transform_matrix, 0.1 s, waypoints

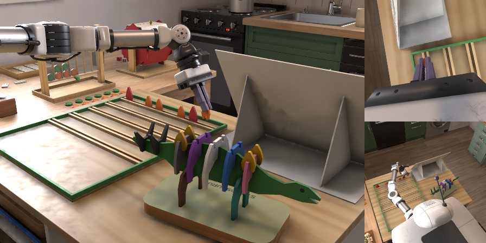R 904 -202 75, -5 -51 -86, -100 8 0, 5. Base. Camera -56 -838 487, 74 56 -37, 60 -80 0
matrix: -0.069 -0.997 -0.046 0.904 -0.856 0.083 -0.510 -0.202 0.512 0.004 -0.859 0.075; gripper: 0.005
base: 0.000 0.000 0.000

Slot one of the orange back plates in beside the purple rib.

matrix: -0.062 -0.997 -0.042 0.899 -0.856 0.075 -0.511 -0.204 0.513 0.004 -0.859 0.103; gripper: 0.000
